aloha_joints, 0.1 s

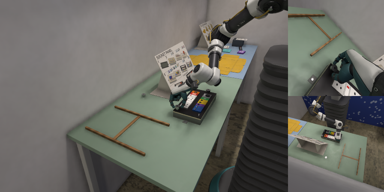R joints -44 44 115 -6 -73 107, 197 -480 66, 0 0 -100, 27 -96 0, 15, tips 9 25 124, 21 67 125, 7 44 69, -10 41 63, -21 41 56. Torso joints 454. Base. Camera 962 -96 599, -69 -54 -48, -60 80 -4
[-0.761, 0.760, 2.010, -0.105, -1.276, 1.867, 0.16, 0.009, 0.025, 0.124, 0.021, 0.067, 0.125, 0.007, 0.044, 0.069, -0.010, 0.041, 0.063, -0.021, 0.041, 0.056, 0.454, 0.000, 0.000, 0.000]

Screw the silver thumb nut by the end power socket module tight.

[-0.761, 0.761, 2.010, -0.105, -1.276, 1.867, 0.05, 0.000, 0.033, 0.124, 0.031, 0.059, 0.125, 0.007, 0.044, 0.068, -0.010, 0.041, 0.063, -0.021, 0.041, 0.056, 0.454, 0.000, 0.000, 0.000]
